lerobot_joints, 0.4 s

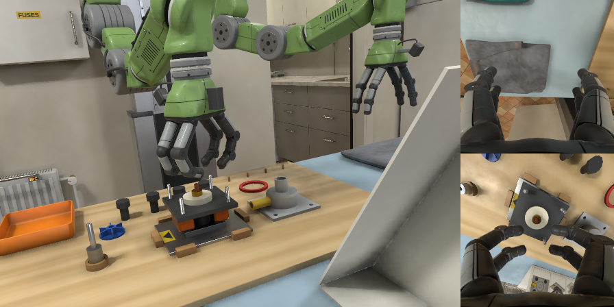R joints -8 29 9 74 120 147 12, 588 -128 116, 0 0 -100, -45 89 0, 37, tips 18 -27 130, 18 27 130, -18 26 130, -18 -26 130. L joints 25 -8 70 50 122 145 -173, 478 386 153, 0 0 -100, 0 -100 0, 126, tips 18 74 147, 18 -74 147, -18 -74 147, -18 74 147. Torso joints 807. Base. Camera 1091 -290 280, -89 38 -25, 41 91 -9
{"right_j1.pos": -7.8, "right_j2.pos": 28.9, "right_j3.pos": 9.3, "right_j4.pos": 74.1, "right_j5.pos": 120.4, "right_j6.pos": 147.1, "right_j7.pos": 11.6, "right_grip.pos": 29, "right_thumb_x.pos": 18.4, "right_thumb_y.pos": -26.6, "right_thumb_z.pos": 130.4, "right_index_x.pos": 18.4, "right_index_y.pos": 26.5, "right_index_z.pos": 130.3, "right_middle_x.pos": -18.4, "right_middle_y.pos": 26.1, "right_middle_z.pos": 130.1, "right_ring_x.pos": -18.4, "right_ring_y.pos": -26.1, "right_ring_z.pos": 130.3, "left_j1.pos": 25.4, "left_j2.pos": -8.4, "left_j3.pos": 70.0, "left_j4.pos": 49.8, "left_j5.pos": 122.3, "left_j6.pos": 144.9, "left_j7.pos": -173.1, "left_grip.pos": 100, "left_thumb_x.pos": 18.4, "left_thumb_y.pos": 74.0, "left_thumb_z.pos": 146.6, "left_index_x.pos": 18.4, "left_index_y.pos": -74.1, "left_index_z.pos": 146.5, "left_middle_x.pos": -18.4, "left_middle_y.pos": -74.1, "left_middle_z.pos": 146.5, "left_ring_x.pos": -18.4, "left_ring_y.pos": 74.1, "left_ring_z.pos": 146.5, "t1.pos": 807.1, "forward.pos": 0.0, "left.pos": 0.0, "turn_left.pos": 0.0}

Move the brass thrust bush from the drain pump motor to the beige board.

{"right_j1.pos": -7.7, "right_j2.pos": 29.3, "right_j3.pos": 5.9, "right_j4.pos": 73.9, "right_j5.pos": 125.8, "right_j6.pos": 140.2, "right_j7.pos": 16.9, "right_grip.pos": 24, "right_thumb_x.pos": 18.4, "right_thumb_y.pos": -23.1, "right_thumb_z.pos": 129.4, "right_index_x.pos": 18.4, "right_index_y.pos": 22.0, "right_index_z.pos": 128.8, "right_middle_x.pos": -18.4, "right_middle_y.pos": 21.6, "right_middle_z.pos": 128.6, "right_ring_x.pos": -18.4, "right_ring_y.pos": -21.6, "right_ring_z.pos": 128.8, "left_j1.pos": 25.4, "left_j2.pos": -8.4, "left_j3.pos": 70.0, "left_j4.pos": 49.8, "left_j5.pos": 122.4, "left_j6.pos": 144.9, "left_j7.pos": -173.1, "left_grip.pos": 100, "left_thumb_x.pos": 18.4, "left_thumb_y.pos": 74.0, "left_thumb_z.pos": 146.6, "left_index_x.pos": 18.4, "left_index_y.pos": -74.1, "left_index_z.pos": 146.5, "left_middle_x.pos": -18.4, "left_middle_y.pos": -74.1, "left_middle_z.pos": 146.5, "left_ring_x.pos": -18.4, "left_ring_y.pos": 74.1, "left_ring_z.pos": 146.5, "t1.pos": 807.1, "forward.pos": 0.0, "left.pos": 0.0, "turn_left.pos": 0.0}
